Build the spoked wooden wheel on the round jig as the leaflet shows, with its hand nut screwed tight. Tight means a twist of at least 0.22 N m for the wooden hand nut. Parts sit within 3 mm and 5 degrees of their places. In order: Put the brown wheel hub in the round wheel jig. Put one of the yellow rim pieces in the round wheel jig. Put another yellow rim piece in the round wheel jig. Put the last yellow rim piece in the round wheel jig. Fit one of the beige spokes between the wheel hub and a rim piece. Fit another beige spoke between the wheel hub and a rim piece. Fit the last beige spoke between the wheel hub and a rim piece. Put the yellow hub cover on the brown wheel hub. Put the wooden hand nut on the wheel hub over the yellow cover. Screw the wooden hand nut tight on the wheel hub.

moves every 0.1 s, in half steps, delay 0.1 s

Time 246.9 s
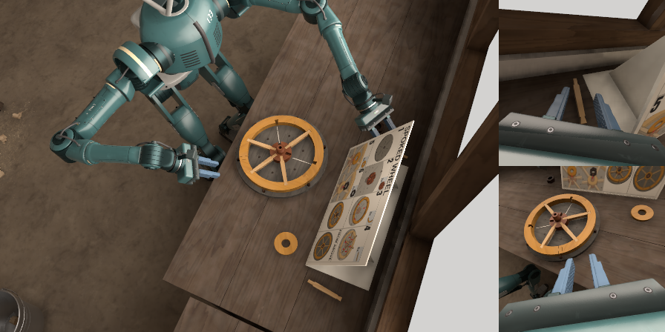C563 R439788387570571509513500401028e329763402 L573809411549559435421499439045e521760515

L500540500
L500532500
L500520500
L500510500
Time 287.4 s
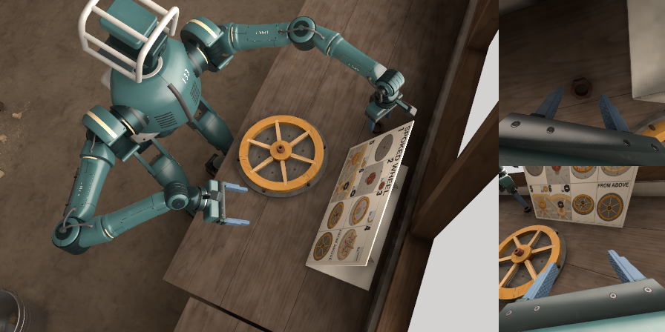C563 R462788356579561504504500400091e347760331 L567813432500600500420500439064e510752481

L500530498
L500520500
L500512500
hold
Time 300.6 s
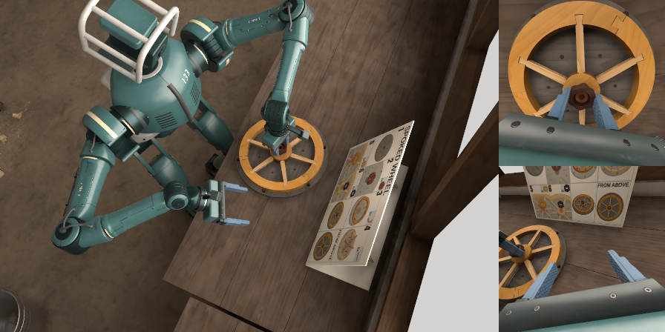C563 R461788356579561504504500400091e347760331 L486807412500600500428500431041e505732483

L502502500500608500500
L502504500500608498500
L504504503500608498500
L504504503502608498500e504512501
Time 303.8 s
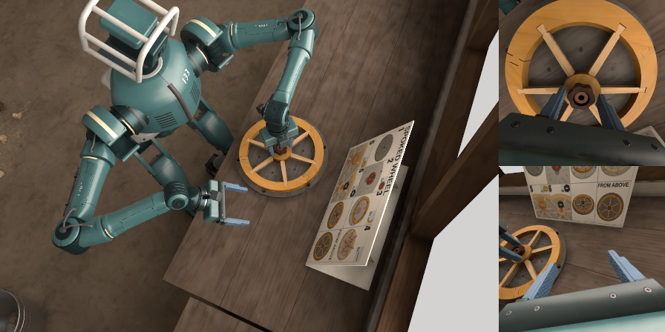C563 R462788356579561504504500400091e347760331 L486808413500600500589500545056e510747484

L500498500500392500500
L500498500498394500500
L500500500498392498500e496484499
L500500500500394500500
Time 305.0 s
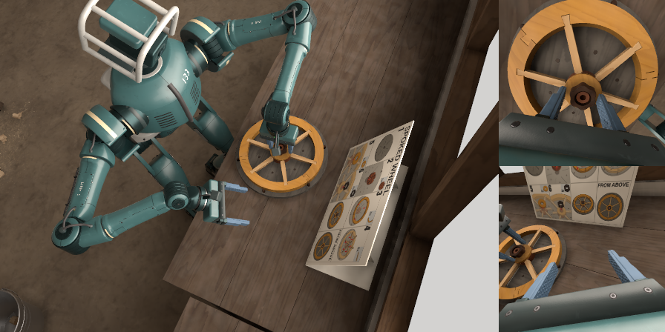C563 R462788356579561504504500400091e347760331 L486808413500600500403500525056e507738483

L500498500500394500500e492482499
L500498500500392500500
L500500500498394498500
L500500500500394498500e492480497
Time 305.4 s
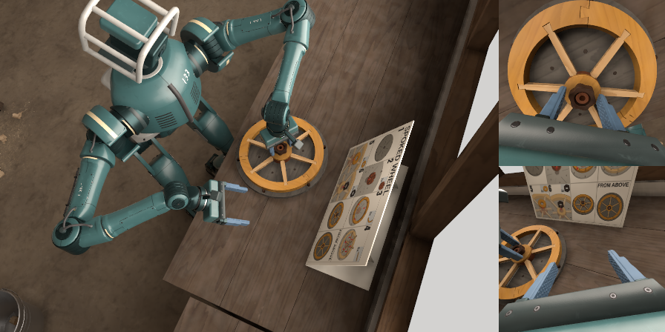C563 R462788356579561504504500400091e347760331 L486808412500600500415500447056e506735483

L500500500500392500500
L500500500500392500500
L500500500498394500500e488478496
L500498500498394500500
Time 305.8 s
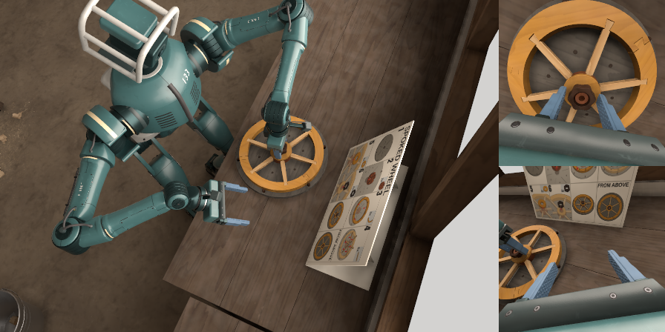C563 R462788356579561504504500400091e347760331 L486808413500600500479500402056e504731482

L500498500500400500500
L500500500500438500500
L500500498500478500500
hold
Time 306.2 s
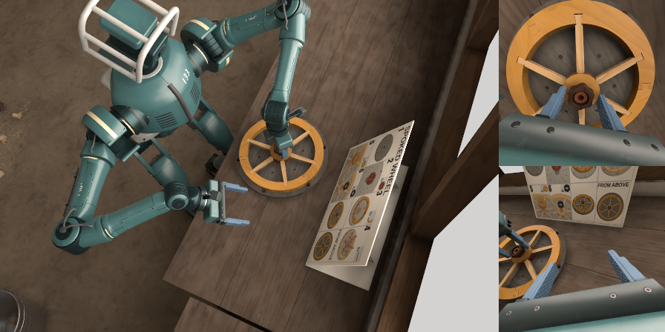C563 R462788356579561504504500400091e347760331 L486808412500600500536500407056e502727482

L500500500500500500460
L500500502500500500460
L500500502500500500460
L500500500500500500460
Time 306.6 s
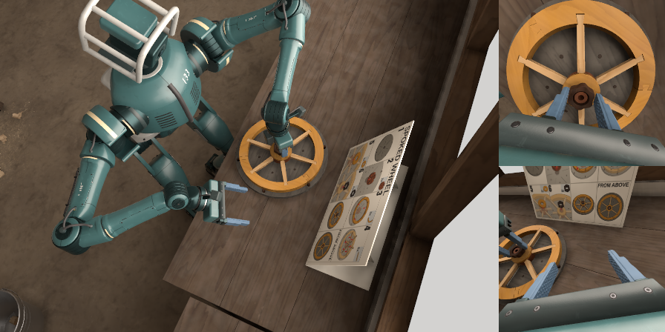C563 R462788356579561504504500400091e347760331 L486808413500600500536500407043e502727482

L500500498500500500490
L500500498500500500490
L500500498500508500490
L500500498500546500500
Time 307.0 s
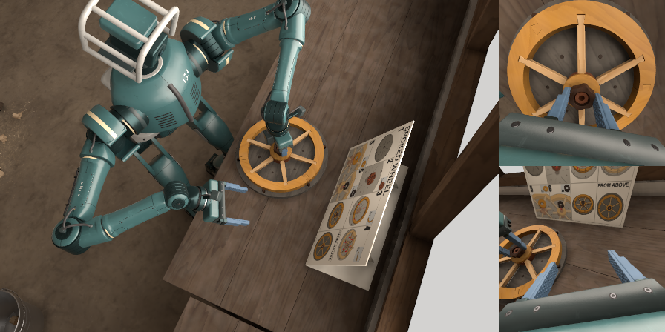C563 R462788356579561504504500400091e347760331 L486808413500600500536500407041e502727482

L500502498500586500500
L500502500500602500500e510516504
L500502500500606500500
L500502500500608500500
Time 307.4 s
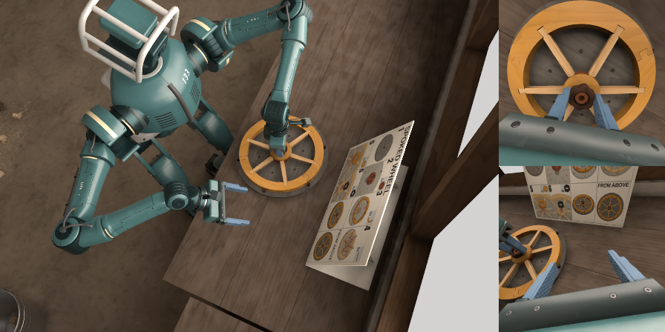C563 R462788356579561504504500400091e347760331 L486808413500600500475500403041e504730482

L502502500500606500500
L502502502502606500500e506516503
L502502502502606500500
L502502502502606498500
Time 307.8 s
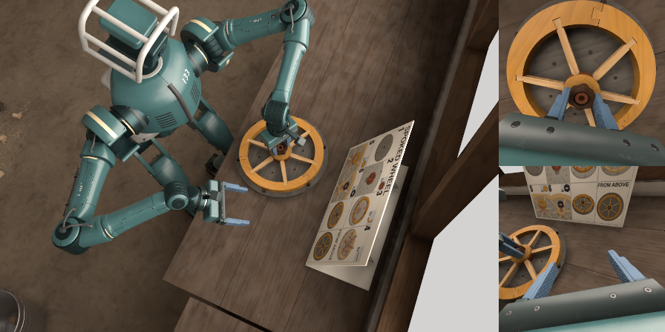C563 R461788356579561504504500400091e347760331 L486808412499600500412499452041e506734483

L502502502502606498500
L504504503502606498500e504510499
L504504503502608498500
L504504503500606498500
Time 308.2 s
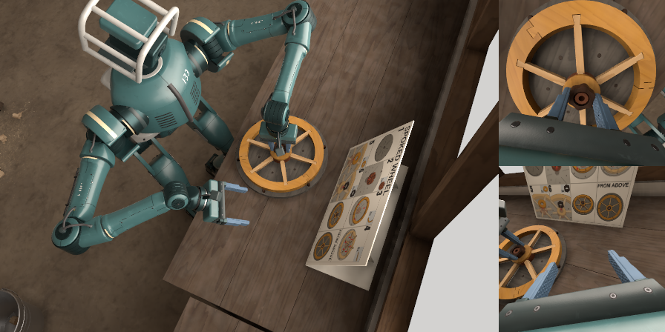C563 R461788356579561504504500400091e347760331 L485808412499600500404499529041e507738483

L506504503500606498500
L506504503500606498500e502508500
L506504501500606498500
L506504501500606498500
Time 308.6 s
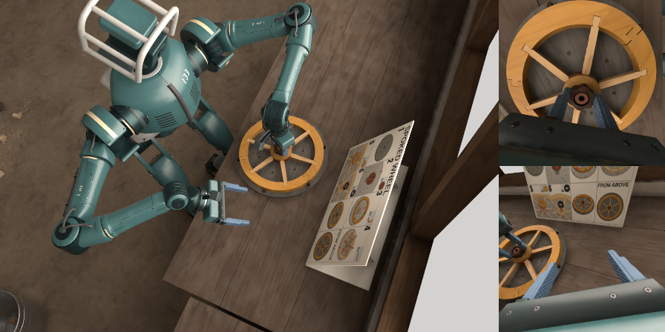C563 R461788356579561504504500400091e347760331 L485808412499600500454500589041e508741484

L506504501500608498500
L506504501500606498500
L506504499500606498500e502508500
L506504499500606498500
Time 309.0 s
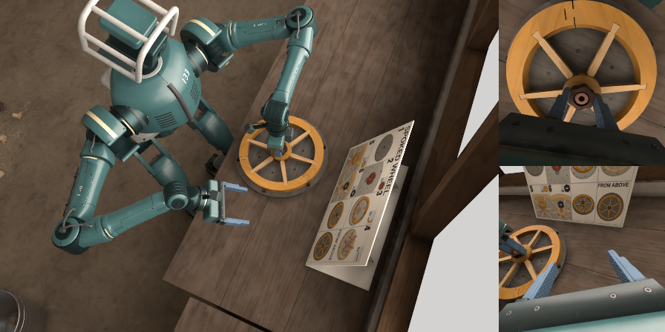C563 R461788356579561504505500400091e347760331 L485808413499600500533500594041e509744484

L506504499500606500500
L506504499500606500500e502508500
L504506499500606498500
L505506497500608498500
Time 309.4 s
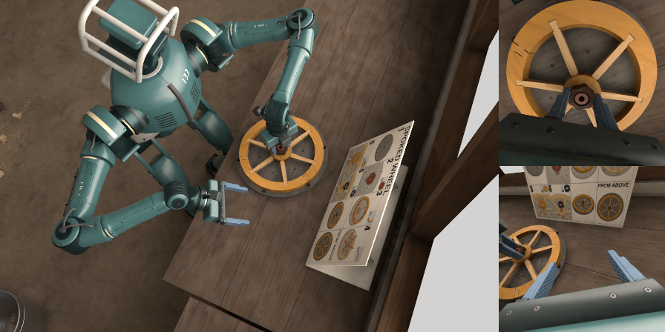C563 R461788356579561504504500400091e347760331 L485808413499600500591501542041e510746484

L505506497500600500500
L505506497500562500500
hold
hold
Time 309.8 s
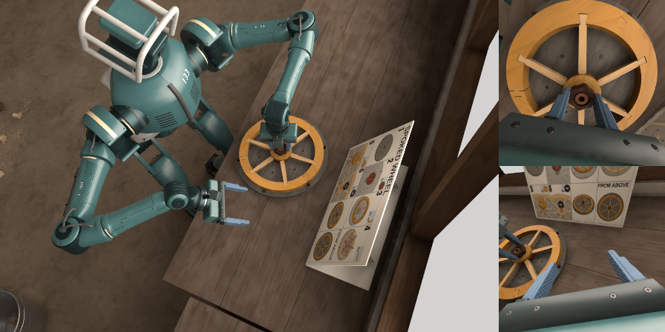C563 R461788356579561504504500400091e347760331 L486808413500600500599500485041e510748484

hold
L502504498500500500515
hold
hold
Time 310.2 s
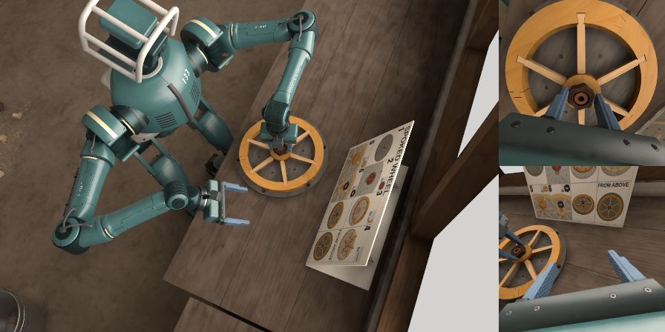C563 R462788356579561504504500400091e347760331 L486809413499600501599501485051e510749484

hold
L500500498498474498500e498490500
L500500498498432498500
L498500500500404500500
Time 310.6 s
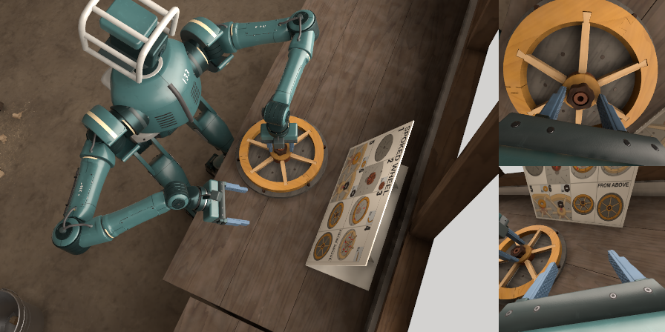C563 R462788356579561504504500400091e347760331 L486809412500600500600500500056e510748484

L500500502500394500500e498490500
L500500500500394500500
L500498500500394500500
L500500500500392500500e496486499
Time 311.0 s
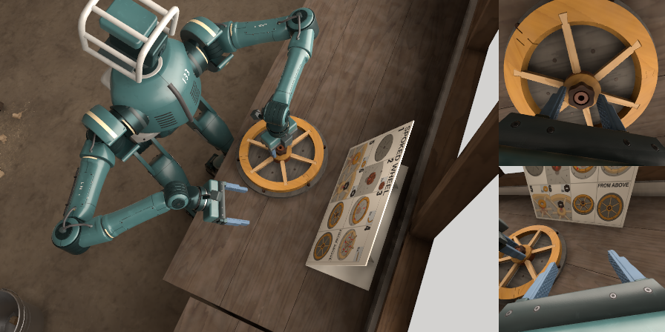C563 R462788356579561504504500400091e347760331 L486809413500600500571500570056e510746484

L500500500498392500500
L500500500498394498500
L500500500500394500500
L500498500500394500500e496484499
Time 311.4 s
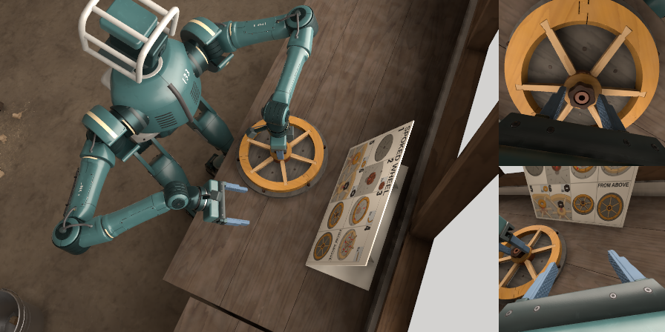C563 R462788356579561504504500400091e347760331 L486809413500600500499500600056e509744484

L500498500500392500500
L500500500498394500500
L500500500498394500500e496486501
L500500500500392500500
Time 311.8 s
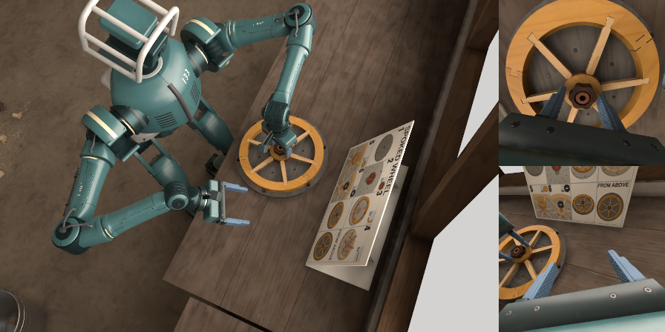C563 R462788356579561504504500400091e347760331 L486809413500600500427500568056e508741483

L500500500500392500500
L500500498500394498500e494482497
L500498500500394498500
L500498500500392500500
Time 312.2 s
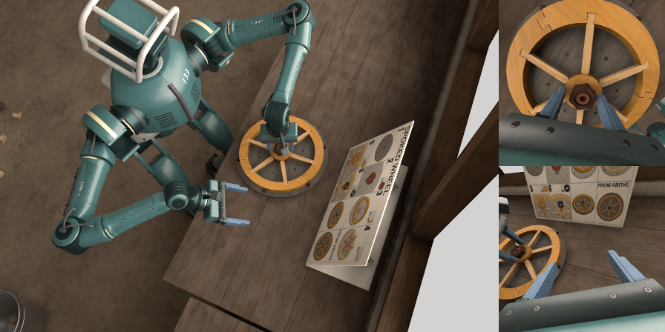C563 R462788356579561504504500400091e347760331 L486809413500600500400500495056e507738483

L500500500498392500500e492482499
L500500500498392500500
L500498500500394500500
L500500500500394500500
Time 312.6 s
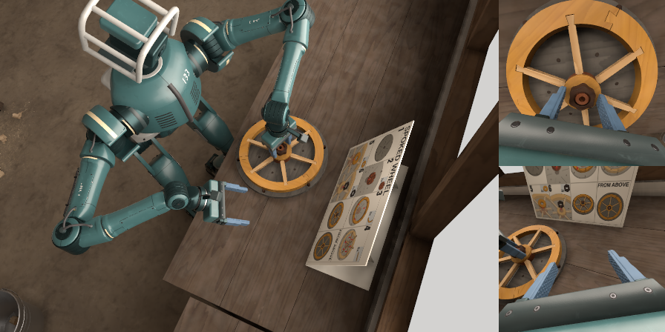C563 R461788356579561504504500400091e347760331 L486809413500600500435500424056e506734483

L500500500500392500500e489478494
L500500500500394500500
L500498498500394500500
L500500500500418500500
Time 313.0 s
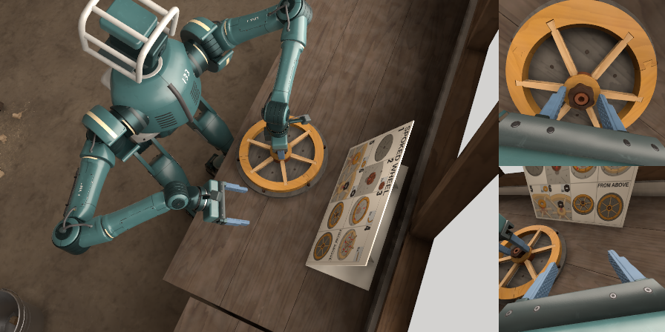C563 R462788356579561504504500400091e347760331 L486809413500600500510500401056e504730482

L500500500500460500500
L500500500
hold
L500500500500502500460
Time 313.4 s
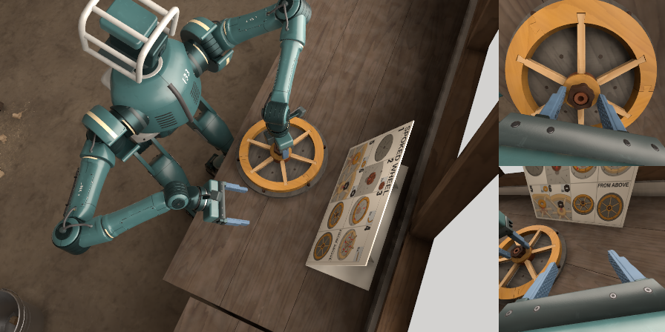C563 R462788356579561504504500400091e347760331 L486809413500600500537500407056e503728481

L500500500500502500460
L500500500500500500460
L500500500500500500460
L502500498500500498490
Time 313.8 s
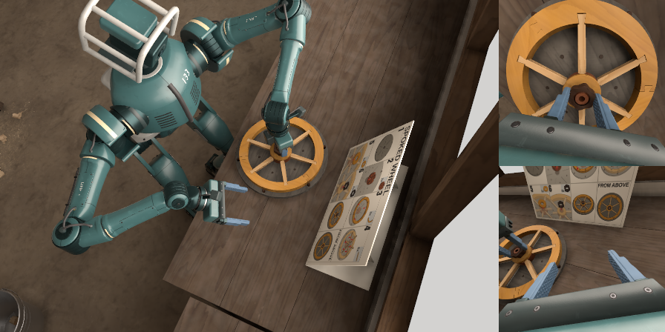C563 R462788356579561504505500400091e347760331 L486809413499600500537501407042e503728482

L502500498498500498490
L502500498498522500490
L502500498500564500500
L502500498500592500500e508514501
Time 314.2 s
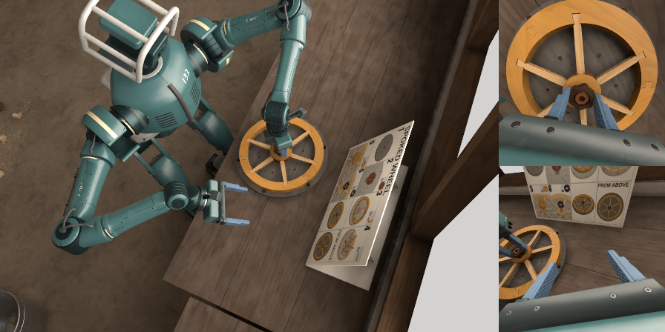C563 R462788356579561504504500400091e347760331 L486809413500600500525501403041e503728482

L500500498500600500500
L500502498500602500500
L500502500500604500500
L502502500500602500500e507514507
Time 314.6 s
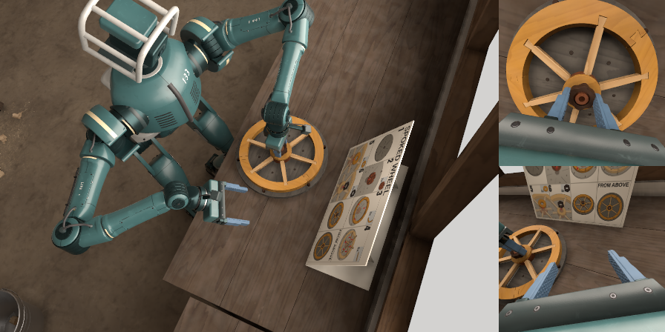C563 R462788356579561504504500400091e347760331 L486809413500600501451500413041e505732482

L502502500500602500500
L502502500500600500500
L502502502500600500500
L502502502500600500500e504512501
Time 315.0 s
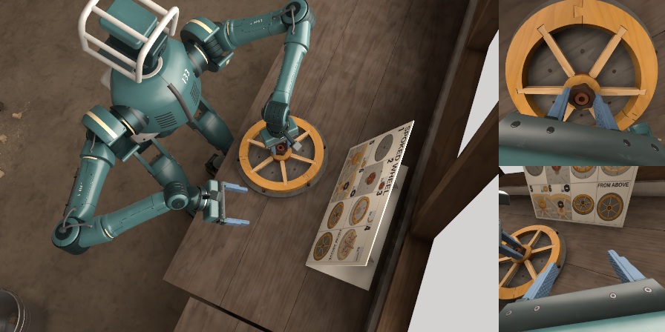C563 R461788356579561504504500400091e347760331 L486809412499600500404499471041e507736483

L502502502502602498500
L502502502502602498500
L504504503502602498500
L504504503502602498500e504510501
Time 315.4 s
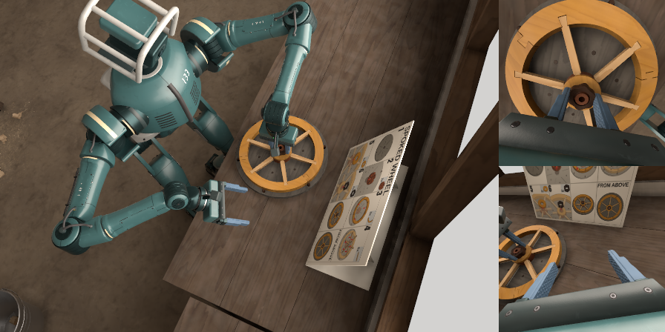C563 R461788356579561504504500400091e347760331 L485809412499600500411500545041e508739483

L504504503502600498500
L506504503502600498500
L506504501502600498500
L506504501500602498500e502508500
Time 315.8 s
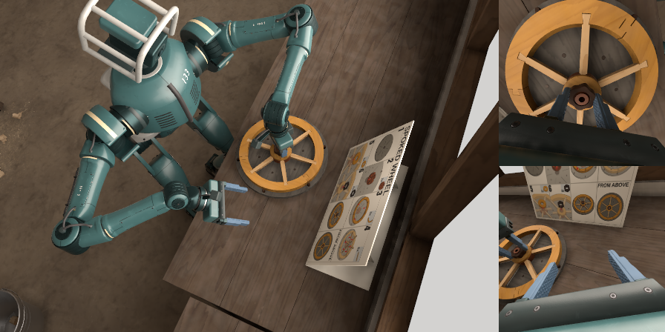C563 R461788356579561504504500400091e347760331 L485809412499600500467500594041e509742483

L506504501500602498500
L506504501502602498500
L506504501502600498500
L506504499500578498500e502504502
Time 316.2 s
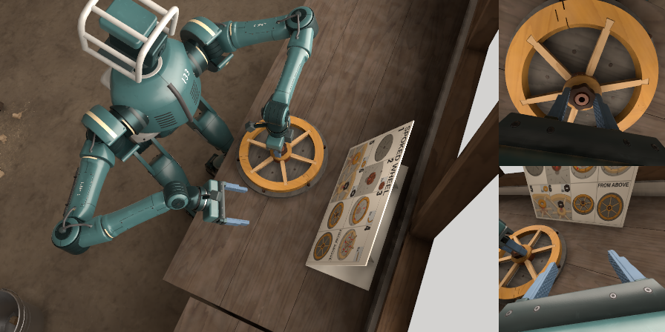C563 R461788356579561504504500400091e347760331 L485809413499600500542500591041e509745484

L506504499500538498500
hold
hold
hold
L506504499500496498500
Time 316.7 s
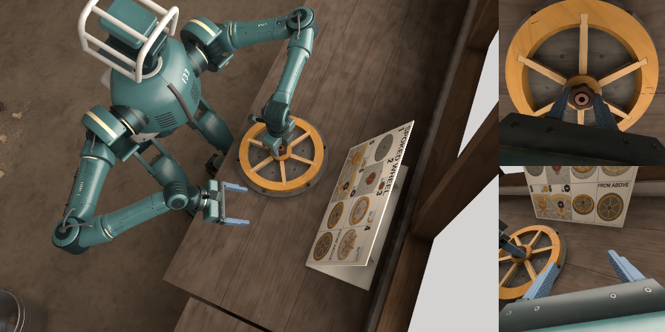C563 R461788356579561504504500400091e347760331 L485809413499600500562501578041e509745484

L506504499500488498500
L506504499500482498500
L504504499500480498500
L504504499500486498500
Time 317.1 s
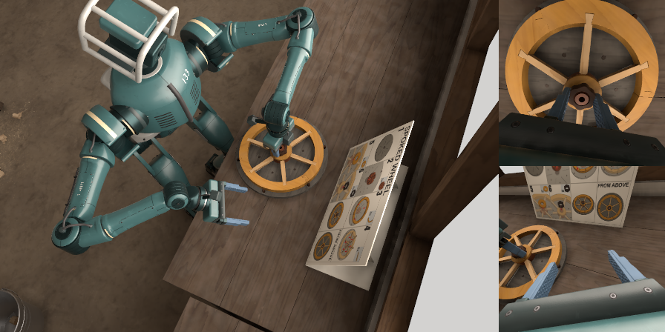C563 R461788356579561504504500400091e347760331 L485809413499600500556501583041e510745484

hold
L506504499500494498500
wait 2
L506504499500502498500
L506504499500508498500
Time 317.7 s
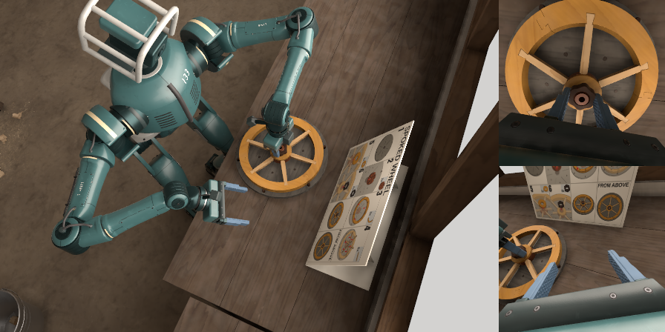C563 R461788356579561504504500400091e347760331 L485809413499600500553500585041e509745484

hold
L504504499500502498519
hold
L502504500
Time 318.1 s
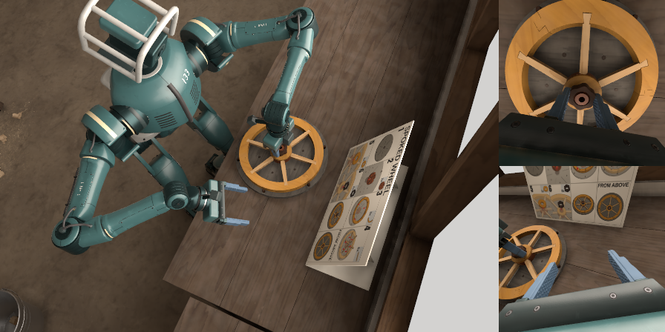C563 R461788356579561504504500400091e347760331 L485809413499600500557500582045e510745484

hold
L500496500
L500482500
L500464500
